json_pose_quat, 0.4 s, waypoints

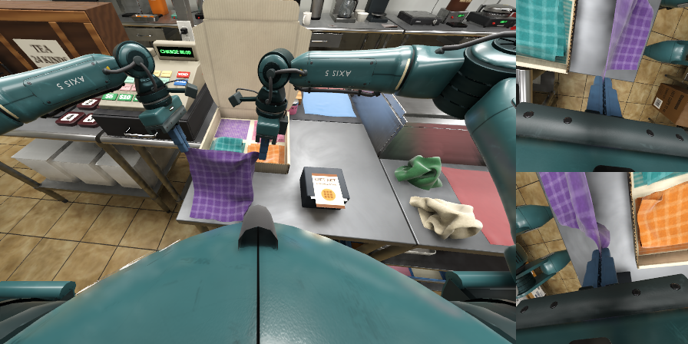R 435 -13 154, -14 11 -98, 98 -9 -15, 2. L 456 207 162, -17 -19 -97, -98 11 15, 2. Base. Head 0 52. Camera 104 0 497, 62 0 -79, 0 -100 0
{"right": {"position": [0.435, -0.013, 0.154], "rotation": [0.086, -0.739, -0.668, 0.014], "gripper": 0.002}, "left": {"position": [0.456, 0.207, 0.162], "rotation": [0.128, 0.669, -0.732, 0.016], "gripper": 0.002}, "base": [0.000, 0.000, 0.000], "head": [0.001, 0.908]}

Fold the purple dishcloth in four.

{"right": {"position": [0.449, -0.015, 0.141], "rotation": [0.060, -0.739, -0.671, -0.012], "gripper": 0.000}, "left": {"position": [0.469, 0.206, 0.148], "rotation": [0.102, 0.670, -0.734, 0.045], "gripper": 0.000}, "head": [-0.002, 0.906]}
